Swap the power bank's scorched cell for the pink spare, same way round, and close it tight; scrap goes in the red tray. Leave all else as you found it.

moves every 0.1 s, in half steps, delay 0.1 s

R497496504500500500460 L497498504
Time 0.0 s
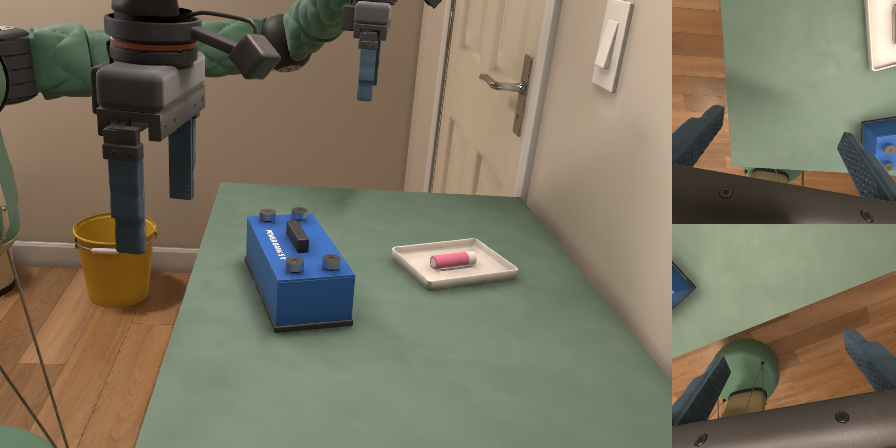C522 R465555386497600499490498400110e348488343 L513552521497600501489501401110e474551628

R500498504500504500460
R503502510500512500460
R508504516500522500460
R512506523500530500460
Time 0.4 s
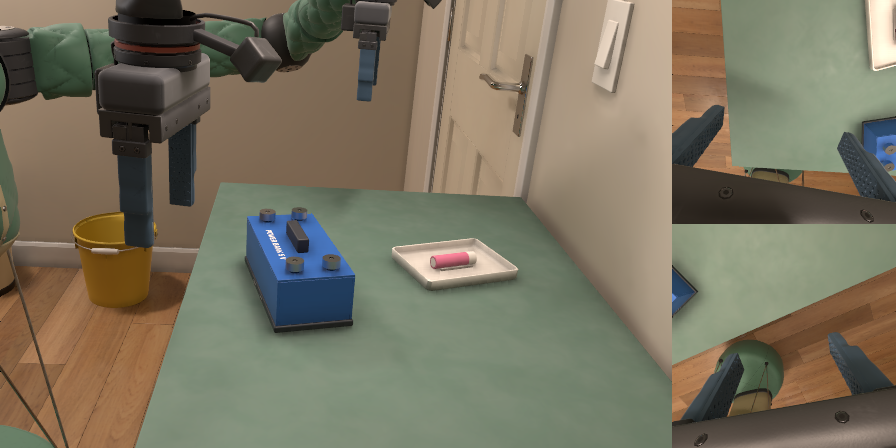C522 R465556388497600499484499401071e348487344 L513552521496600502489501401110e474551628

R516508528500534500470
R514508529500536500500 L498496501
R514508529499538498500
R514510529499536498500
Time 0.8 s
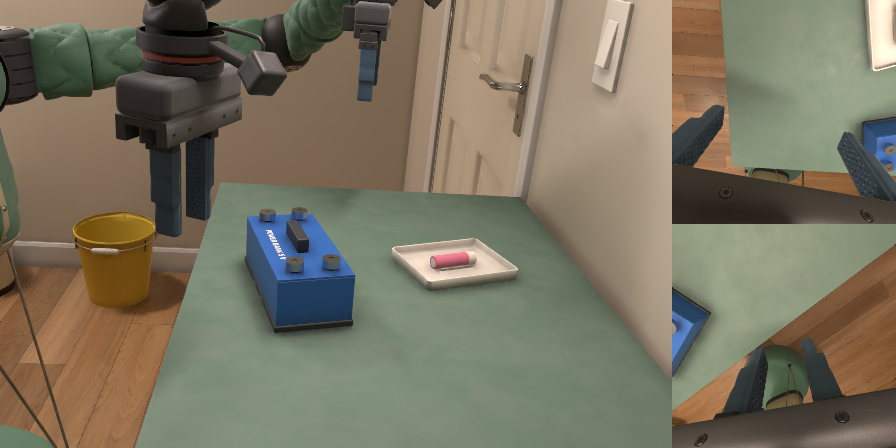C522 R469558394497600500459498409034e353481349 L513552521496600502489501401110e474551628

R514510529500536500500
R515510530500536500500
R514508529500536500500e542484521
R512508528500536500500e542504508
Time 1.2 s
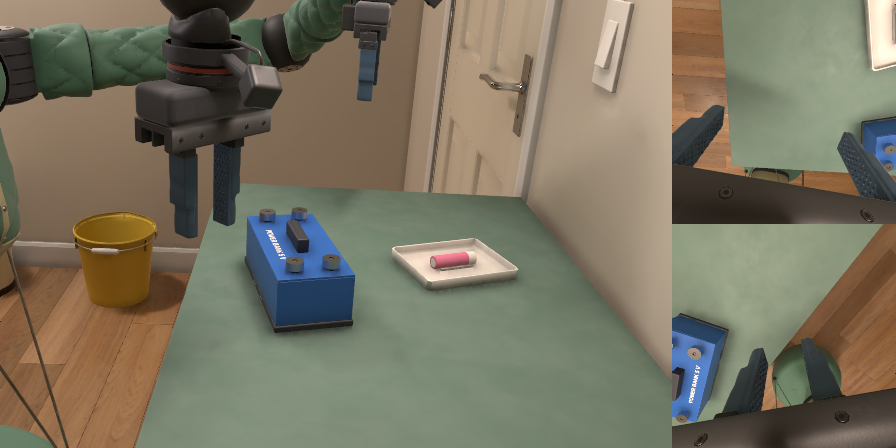C522 R472561400497600500436498423034e358475356 L513552521496600502489501401110e474551627

R513510525500536500500e543516496
R513510527501534497500e544520494
R513510527499536498500e545508504
R514510529500536500500e545502513
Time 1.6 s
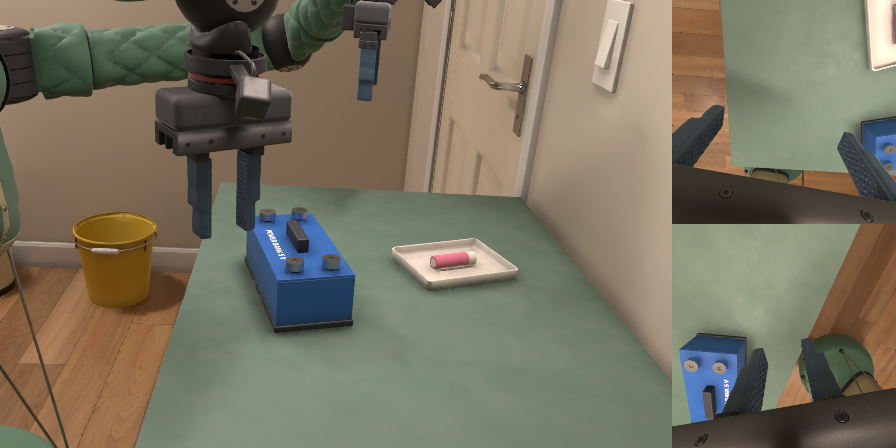C522 R476564406497600501418498443034e364476356 L513552521496600502489501401110e474551627

R515508530500536500500e547510508
R514508529500536500500e545518500
R513510527502536499500e546520497
R513510527502536499500e544512507
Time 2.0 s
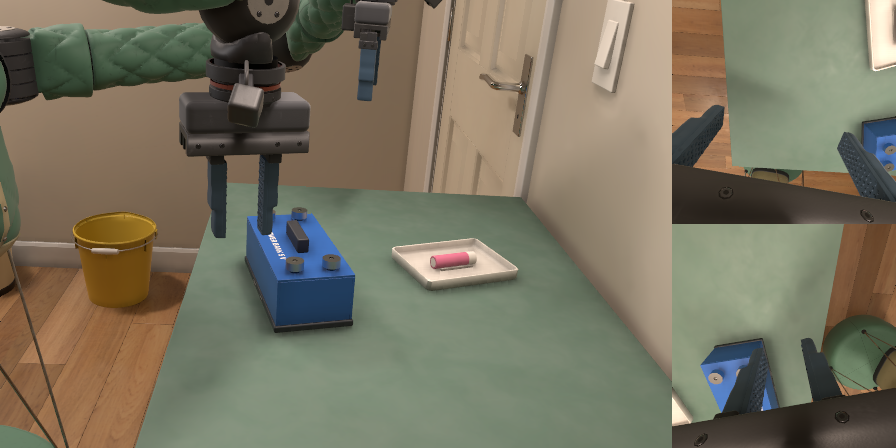C522 R479566413497600502405498468034e370478357 L513552521496600502489501401110e474551627

R513508527499534498500e544506512
R514508529499536498500e547512508
R516508528500536500500e548518503
R515512526500536500500e548524503
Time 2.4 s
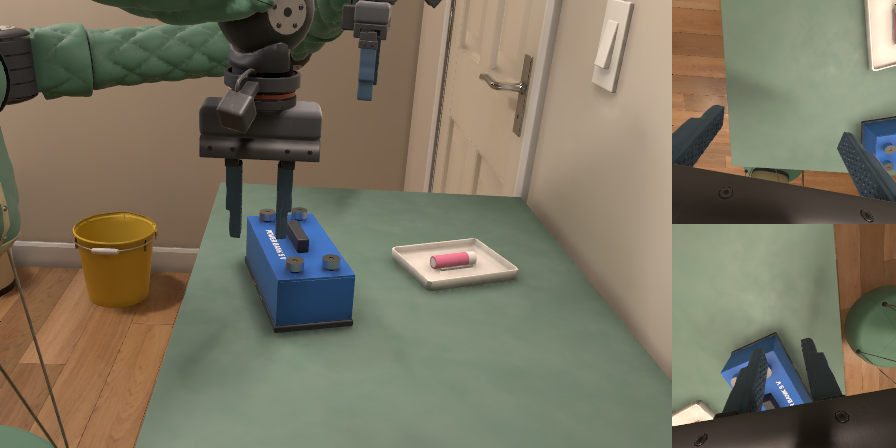C522 R483569419498600502400498494034e377479357 L513552521496600502489501401110e474551627

R516510528500536500500e546514511
R514508529500536500500e543498523
R514506529500536500500e542496521
R513508527499536498500e544512512
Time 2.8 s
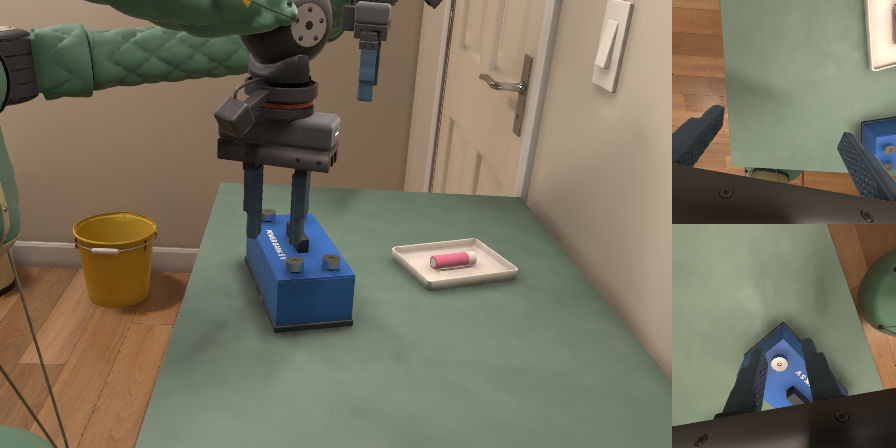C522 R487572424498600503402498522034e383481359 L513552521496600502489501401110e474551627

R513510527499534498500e544512512
R515512526500536500500
R513508522502530499500
R508504521502524499500
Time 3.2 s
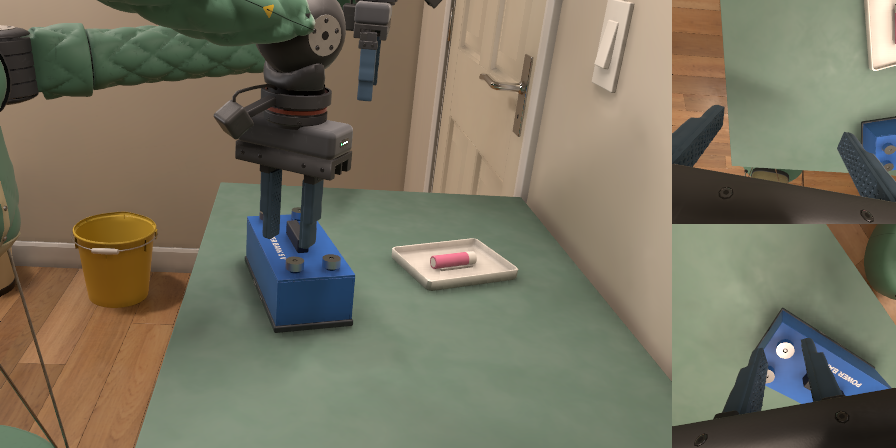C522 R492575430499600503412498547034e389481362 L513552521496600502489501401110e474550627

R504500512500514500500
R501498506
hold
hold
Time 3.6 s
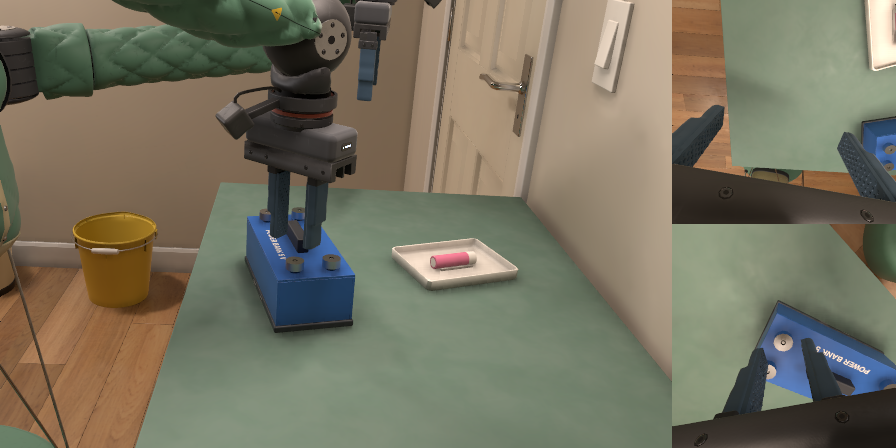C522 R493576432500600503416498554034e391479365 L513552521496600502489501401110e474550627

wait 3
R497492504
R496492504
hold
hold
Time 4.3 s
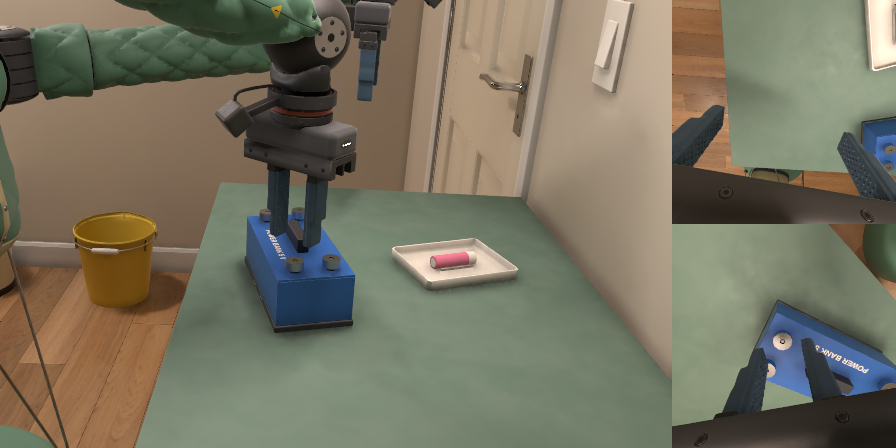C522 R493575432500600503416498554034e391478365 L513552521496600502489501401110e474550627

hold
R498502501
R501508502
R501516502
R501522502
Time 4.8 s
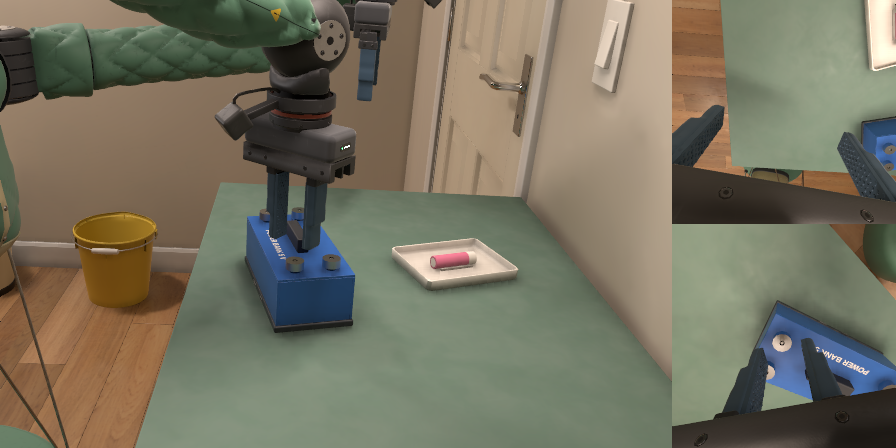C522 R493576432500600503416498554034e392479365 L513552521496600502489501401110e474550627

R500524500
R498522501
R498516501
R499512503
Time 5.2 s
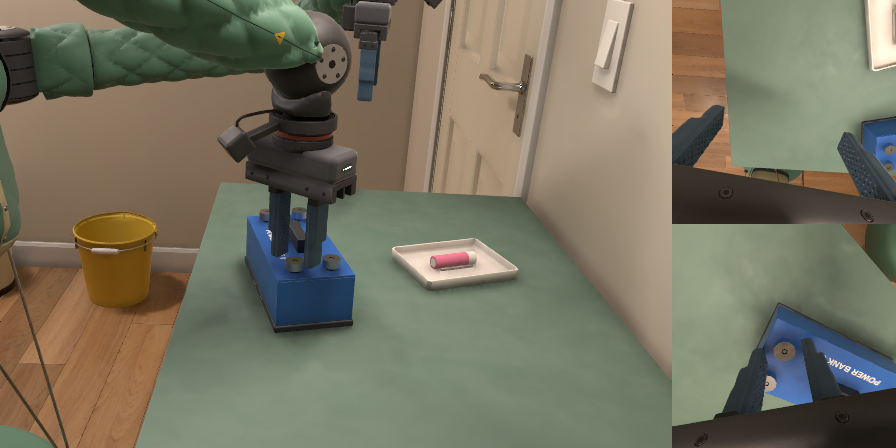C522 R493582432500600503416498554034e394480365 L513552521496600502489501401110e474550627

hold
R496500502
hold
hold
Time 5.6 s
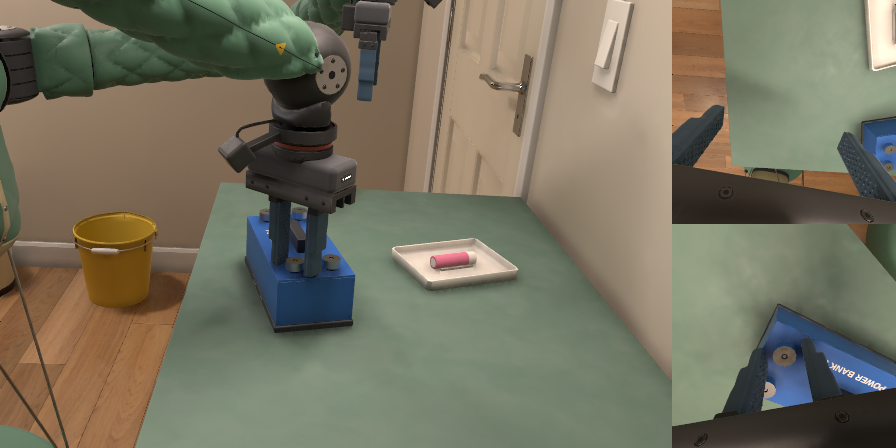C522 R493584432500600503416498554034e394481365 L513552521496600502489501401110e474550627

R499496503500502500475
hold
hold
hold
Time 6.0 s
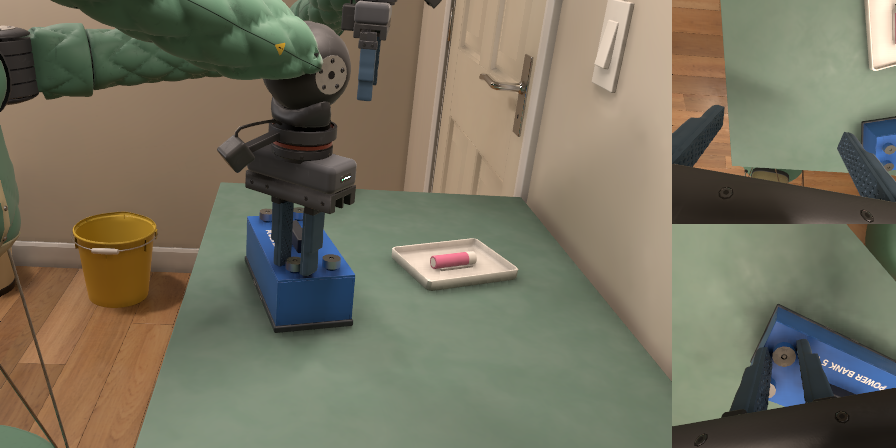C522 R493584432499600503416498555020e395480366 L513552521496600502489501401110e474550627

R498498501499496498500
R498498501499486498500
R498498501500474500500
R498498501500468500500e517526489
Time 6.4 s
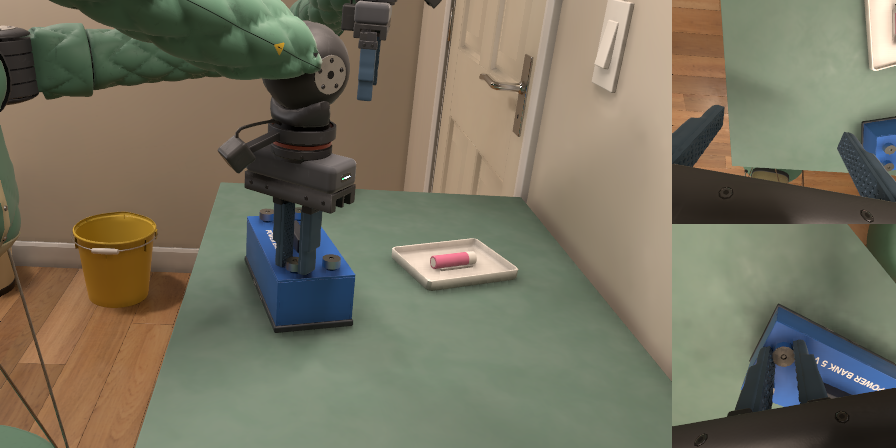C522 R493584432500600503414498551020e394481365 L513552521496600502489501401110e474550627

R498498501500468500500e518526491
R498498501500480500500e519518497
hold
hold
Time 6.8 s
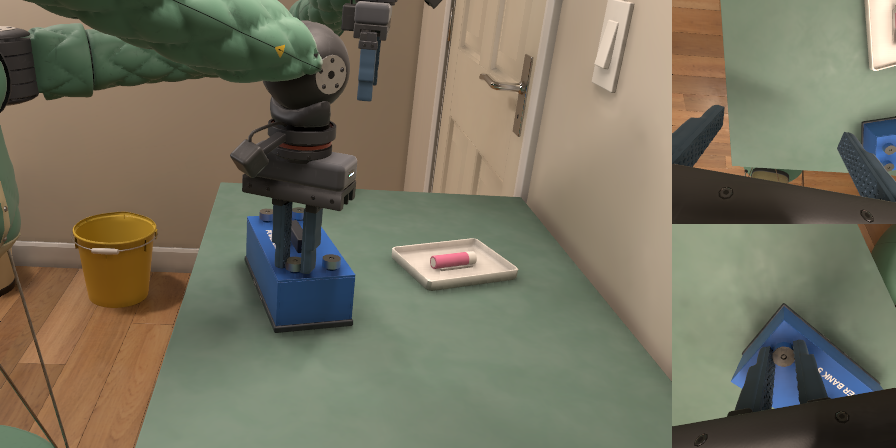C522 R493584432499600503405498532020e395484363 L513552521496600502489501401110e474551627

hold
R498498501500478500500
R498498501500454500500
R498498501500428500500
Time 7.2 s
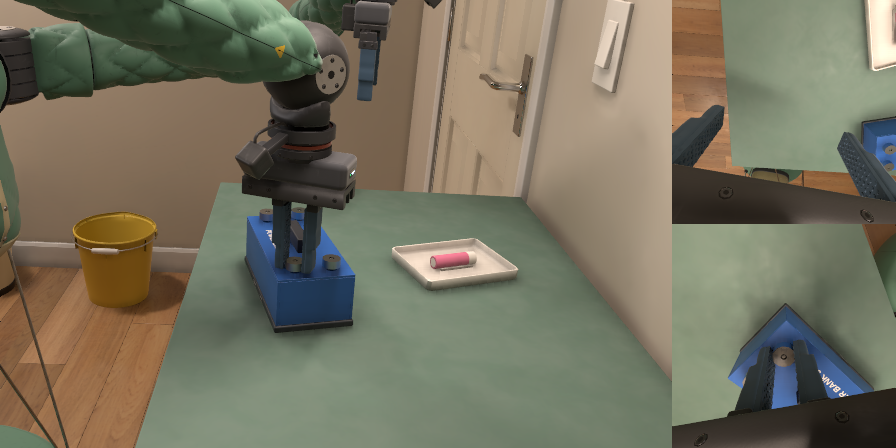C522 R492584432499600503402498521020e395485362 L513552521496600501489501401110e474551627

R498498501500410500500
R498498501500398500500e521548478
R498498501500398500500e521548478
R499496503500396500500e521546480
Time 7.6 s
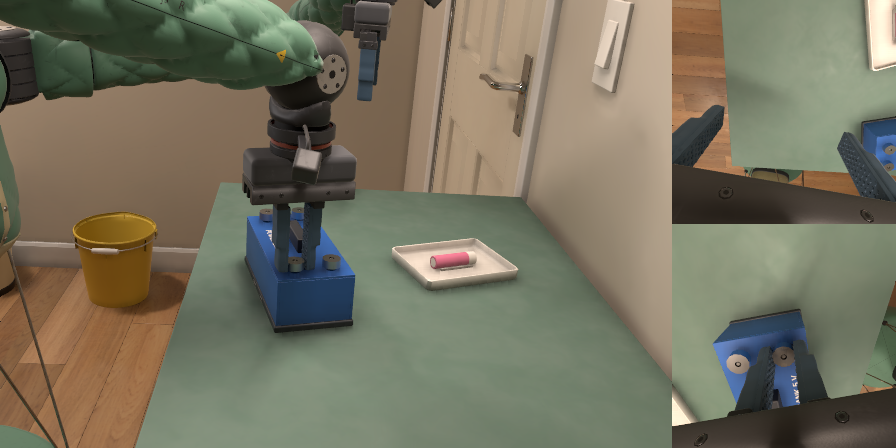C522 R491584431497600501410498456020e395492357 L513552521496600502489501401110e474551627

R501496502500398500500e521540485
R501496502500398500500e519538488
R500496500500396500500e518536491
R501496502499398498500e518534491
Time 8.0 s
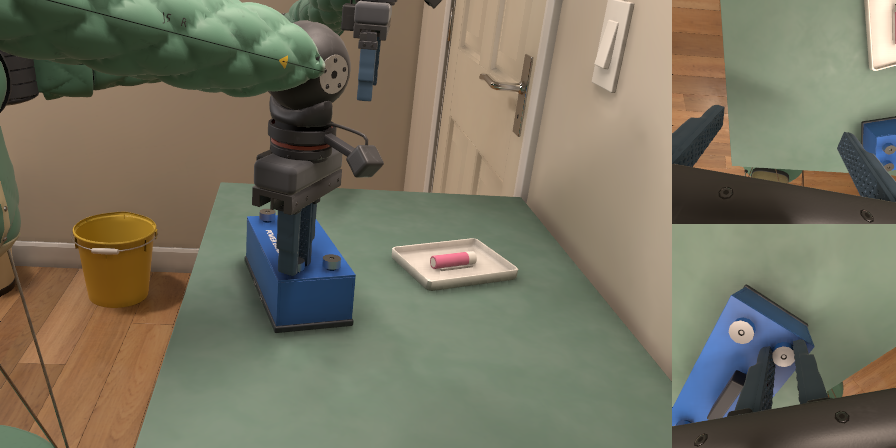C522 R491584429497600499474498403019e397502352 L513552521496600502489501401110e474551627

R501496502499396498500e518534491
R501496502500396500500e519532493
R499496503500396500500e517530494
R499496503502396499500e517528494
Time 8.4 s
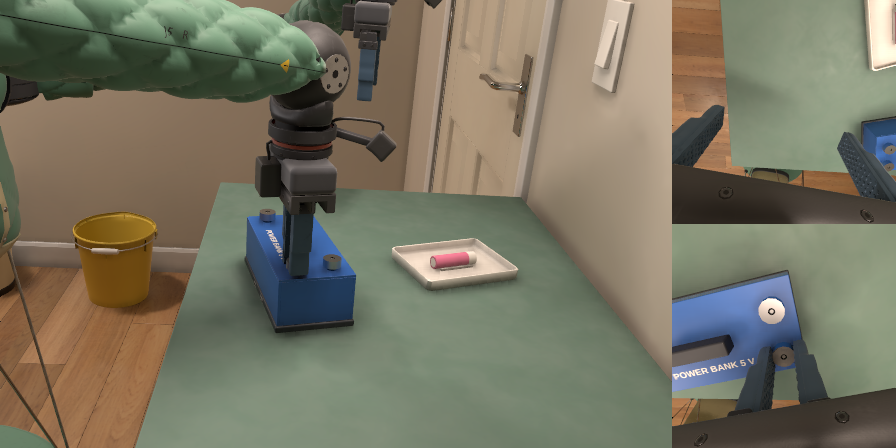C522 R492584428498600497540498408019e398506350 L513552521496600502489501401110e474551627

R499496503502396499500e515528495
R499496503500400500500e516528496
R499496503500398500500e517528498
R498496505500398500500e513500507
